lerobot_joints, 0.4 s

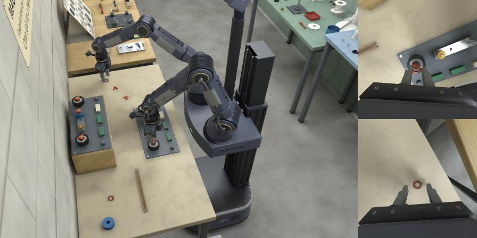R joints 15 50 -23 61 0 62 2, 552 -471 30, 0 0 -100, -50 -86 0, 49. L joints -31 30 -16 116 -17 43 2, 387 115 74, 0 0 -100, -47 -88 0, 24. Torso joints 530. Camera 551 1184 1304, -18 -68 -71, -97 26 0
{"right_j1.pos": 15.2, "right_j2.pos": 49.8, "right_j3.pos": -22.6, "right_j4.pos": 60.9, "right_j5.pos": -0.3, "right_j6.pos": 61.7, "right_j7.pos": 1.6, "right_grip.pos": 44, "left_j1.pos": -31.4, "left_j2.pos": 29.5, "left_j3.pos": -16.1, "left_j4.pos": 116.0, "left_j5.pos": -17.0, "left_j6.pos": 42.7, "left_j7.pos": 2.3, "left_grip.pos": 22, "t1.pos": 530.3}

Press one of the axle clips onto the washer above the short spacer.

{"right_j1.pos": 15.9, "right_j2.pos": 51.4, "right_j3.pos": -22.3, "right_j4.pos": 61.2, "right_j5.pos": -0.2, "right_j6.pos": 59.5, "right_j7.pos": 1.2, "right_grip.pos": 44, "left_j1.pos": -31.2, "left_j2.pos": 30.7, "left_j3.pos": -16.4, "left_j4.pos": 116.4, "left_j5.pos": -17.0, "left_j6.pos": 41.0, "left_j7.pos": 3.0, "left_grip.pos": 0, "t1.pos": 530.3}
